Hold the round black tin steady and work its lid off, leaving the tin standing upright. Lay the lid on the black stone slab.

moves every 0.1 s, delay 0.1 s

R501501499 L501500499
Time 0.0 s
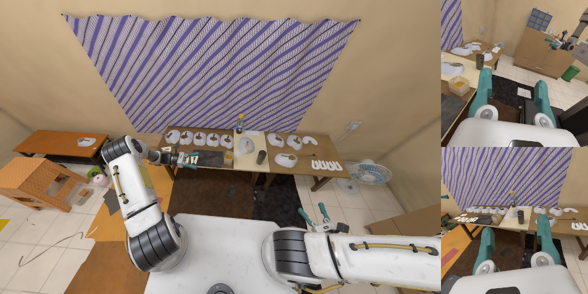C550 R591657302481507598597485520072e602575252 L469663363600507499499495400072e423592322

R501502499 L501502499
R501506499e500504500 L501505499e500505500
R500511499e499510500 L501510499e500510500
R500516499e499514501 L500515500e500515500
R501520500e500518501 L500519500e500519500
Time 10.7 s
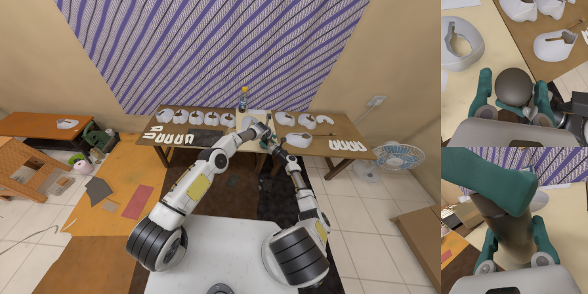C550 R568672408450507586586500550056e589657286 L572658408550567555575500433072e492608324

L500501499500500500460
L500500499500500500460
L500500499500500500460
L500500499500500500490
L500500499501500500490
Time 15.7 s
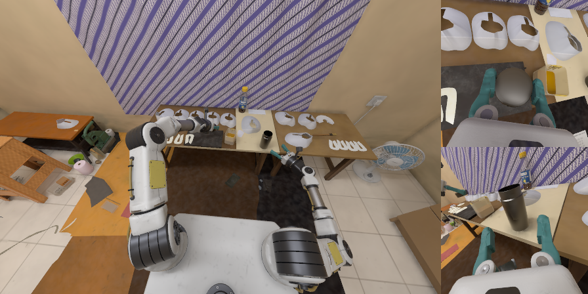C550 R581666386451507587587500549072e597657264 L485659423531567568591500459058e445582326

R504495492 L486540502
L493535501
L497527500500499501500
L499521500
L501513499
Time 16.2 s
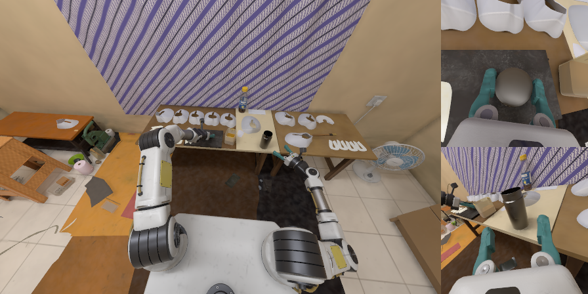C550 R582664383450507586587500550072e598656261 L480677424529567568592500461058e448591331

L501508499
hold
L501502499
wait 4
R501501499
hold
R501501500
hold
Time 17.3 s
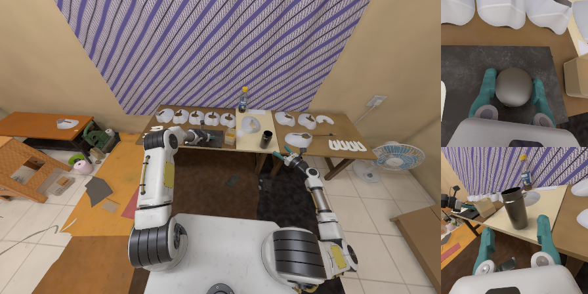C550 R583664383450507586587500550072e598656261 L480680424529567569592500461058e450593332

hold
L500500499
hold
R500501499
hold
L501500500500500500515
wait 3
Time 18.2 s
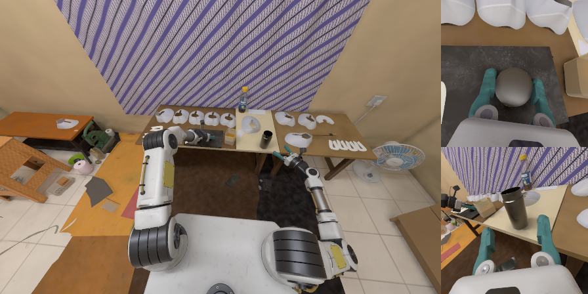C550 R583664383450507586587500550072e598656261 L480679424529567568592500461058e450593331

hold
hold
hold
L500493496
L498483492
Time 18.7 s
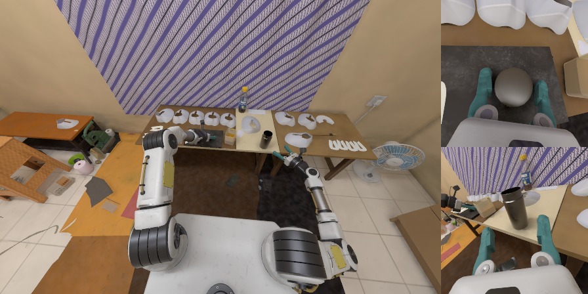C550 R583664383450507586587500550072e598656261 L480679424529567568592500461072e450593331

L496473488
L494467484
L494466482
L494470482
L494477484
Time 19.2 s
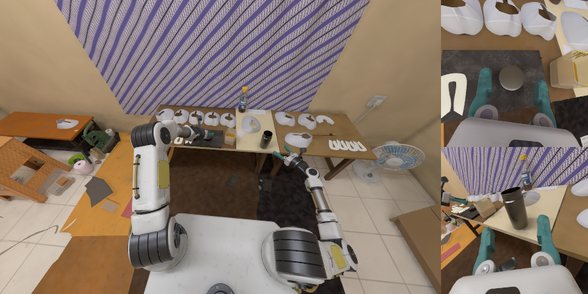C550 R583664383450507586587500550072e598656261 L477665418529567569592500461072e448579325

L496483485
L498490490
hold
hold
L501500499
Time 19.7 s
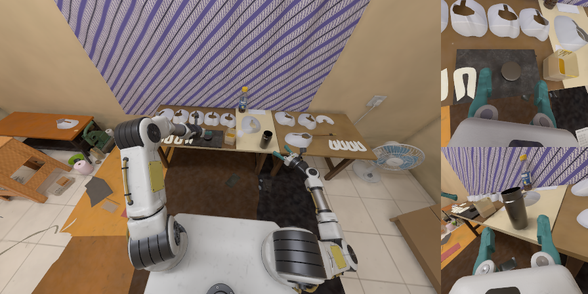C550 R583664383450507586587500550072e598656261 L475657412529567569592500461072e446571319

hold
hold
hold
hold
hold
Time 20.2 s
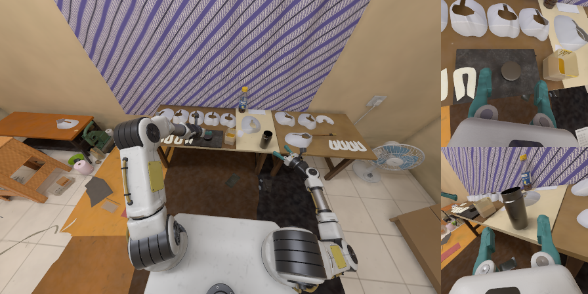C550 R583664383450507586587500550072e598656261 L475657412529567568592500461072e445571319

hold
hold
hold
hold
hold
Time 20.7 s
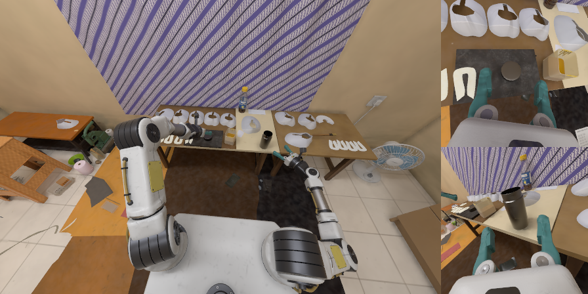C550 R583664383450507586587500550072e598656261 L475657412529567568592500461072e445571319

done
